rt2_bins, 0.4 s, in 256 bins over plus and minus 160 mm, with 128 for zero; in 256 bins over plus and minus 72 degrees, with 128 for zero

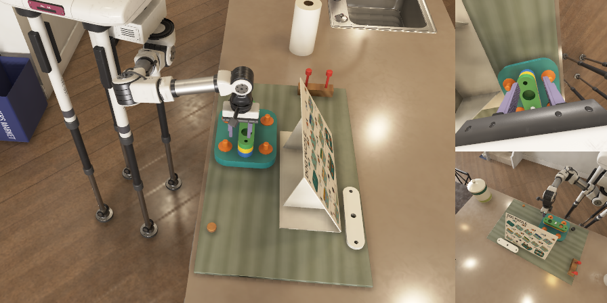R 653 -277 167, 0 1 -100, -97 -25 0, 48. Base. Camera 929 -1231 1226, -21 62 -76, 95 33 1

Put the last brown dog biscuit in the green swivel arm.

0 132 60 111 128 127 128 137 128 128 128
